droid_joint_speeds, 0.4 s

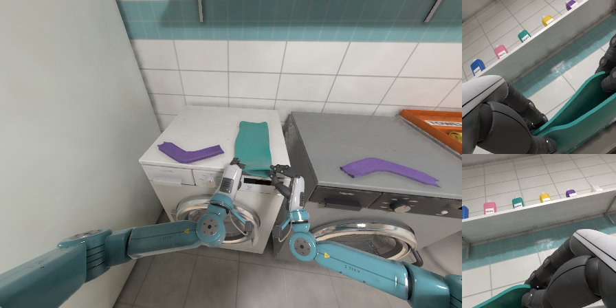R joints 55 36 -86 100 -82 -69 172, 572 -74 45, 75 66 1, 44 -51 74, 0, tips 14 36 125, 21 51 126, 3 50 127. L joints 47 26 -74 110 -60 -65 94, 575 34 31, 88 -18 -43, -44 1 -90, 3, tips 15 -36 125, 22 -53 126, 3 -54 127. Torso joints 202. Base. Head 9 40. Camera 198 13 414, 76 11 -65, 15 -99 0

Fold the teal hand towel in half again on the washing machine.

[-0.41, -0.07, 0.56, -0.02, -0.28, 0.37, -0.01, 1.00, 0.000, 0.000, 0.000, 0.000, 0.000, 0.000, 0.000, 0.000, 0.000, -0.01, -0.01, 0.01, -0.02, 0.01, 0.02, 0.01, 1.00, 0.000, 0.000, 0.000, 0.000, 0.000, 0.000, 0.000, 0.000, 0.000, 0.017, 0.000, 0.000, 0.000, 0.00, 0.00]
